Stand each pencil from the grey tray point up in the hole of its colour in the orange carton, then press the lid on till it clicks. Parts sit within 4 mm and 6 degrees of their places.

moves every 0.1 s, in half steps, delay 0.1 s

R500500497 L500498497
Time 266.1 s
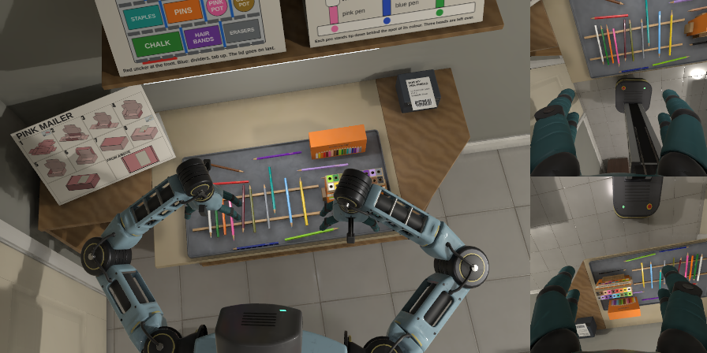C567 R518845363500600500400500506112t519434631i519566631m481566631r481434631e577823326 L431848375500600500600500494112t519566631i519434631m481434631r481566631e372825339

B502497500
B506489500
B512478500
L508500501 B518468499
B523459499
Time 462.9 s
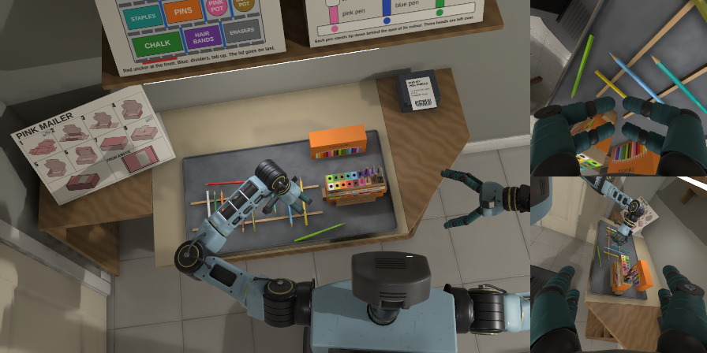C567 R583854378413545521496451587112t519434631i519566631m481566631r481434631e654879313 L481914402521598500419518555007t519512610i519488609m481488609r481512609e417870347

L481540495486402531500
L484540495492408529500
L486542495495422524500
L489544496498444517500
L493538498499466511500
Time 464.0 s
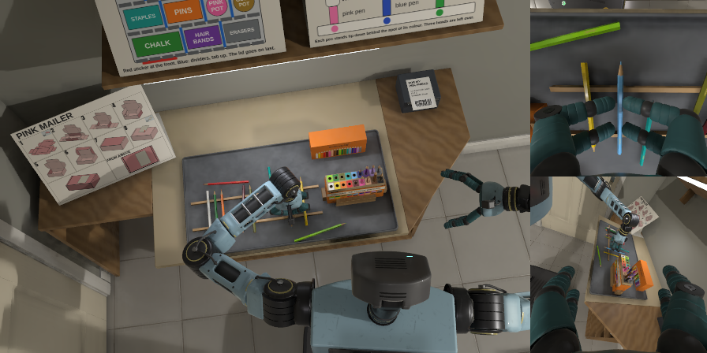C567 R583854378413545521496451587112t519434631i519566631m481566631r481434631e654879313 L477926401500600500400500490007t519512610i519488609m481488609r481512609e420875349

L498502494
L495508491
L495514491
L497520492
L498524497
L498526497
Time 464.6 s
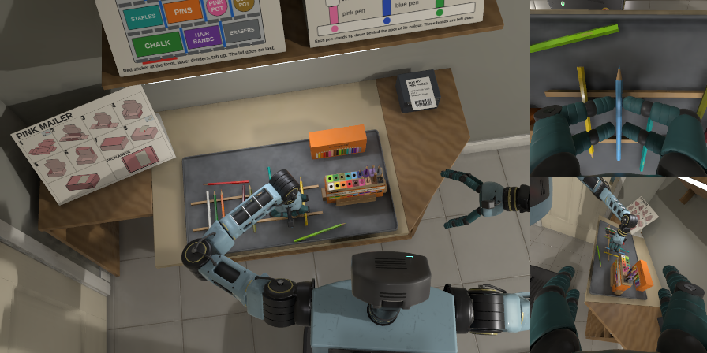C567 R583854378413545521496451587112t519434631i519566631m481566631r481434631e654879313 L476929400500600500400500490007t519512610i519488609m481488609r481512609e420875348

L499524498
L499518498
hold
hold
hold
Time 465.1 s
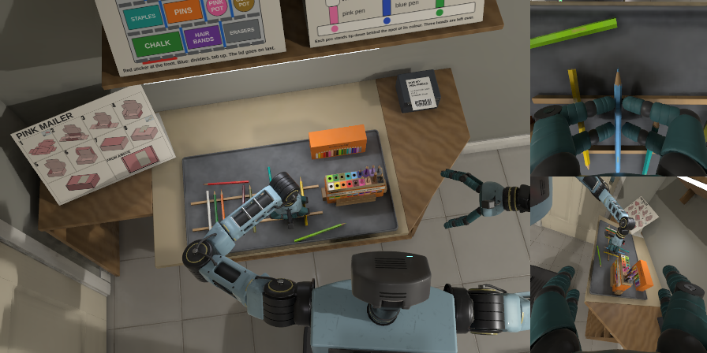C567 R583854378413545521496451587112t519434631i519566631m481566631r481434631e654879313 L476932400500600500400500490007t519512609i519488609m481488609r481512609e420876348

Lt500495499i500505500m500505500r500495500
Lt500495500
Lt500495500m500505500r500495500
Lt500500499i500501500m500500499r500500499
Lt500498498i500504497m500503497r500497497
hold
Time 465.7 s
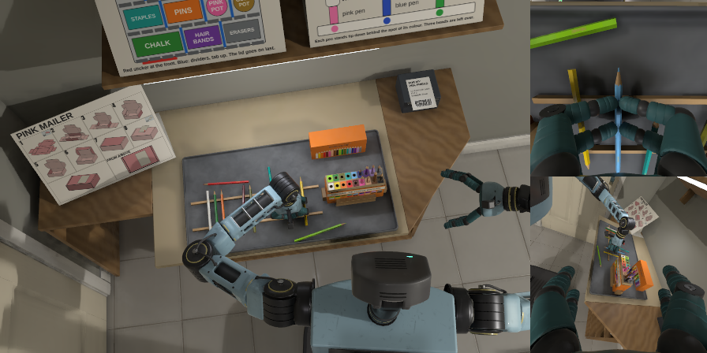C567 R583854378413545521496451587112t519434631i519566631m481566631r481434631e654879313 L476932400500600500400500490001t519508609i519492609m481491609r481508609e420876348

Lm500504498r500496498
L502500499t500498499
hold
L502498499t500497498i500503498r500497498
L499496498i500504498m500503498r500496498
L499492498i500504497m500504498
L499486498t500497498i500505497m500505497r500495497
